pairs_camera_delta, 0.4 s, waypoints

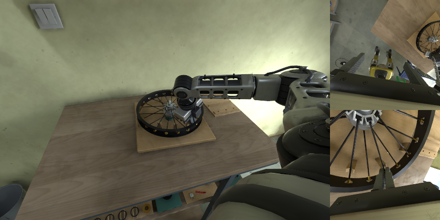R 118 48 622, 29 58 76, 67 -69 27, 4. L -266 -104 126, 0 78 63, 77 -40 49, 110. Base. Head -39 39. Camera 508, 0 -78 -63

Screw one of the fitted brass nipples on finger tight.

R: position x=+4 y=+1 z=+3 rotation rx=-33.6 ry=-24.7 rz=+19.8 grip=-4 | L: position x=+0 y=+0 z=+0 | base forward=+0 left=+0 turn_left=+0.0 | head pan=+0.1 tilt=+0.0
